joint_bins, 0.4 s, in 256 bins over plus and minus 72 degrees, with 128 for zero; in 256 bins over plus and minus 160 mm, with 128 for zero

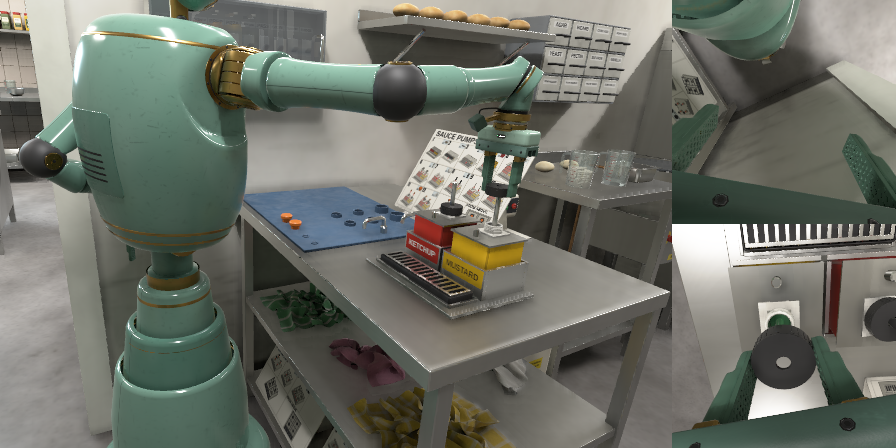R joints 81 85 -70 75 127 -117 39, 383 -633 1064, 0 0 -100, 17 98 0, 48. L joints -50 -6 7 124 25 -80 45, 70 262 711, 1 2 -100, -53 85 1, 110. Torso joints 371. Base. Camera -521 -974 1271, 72 62 -32, 66 -75 5

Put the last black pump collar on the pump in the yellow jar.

124 129 126 128 125 136 123 89 128 128 128 128 128 128 128 255 128 128 128 128
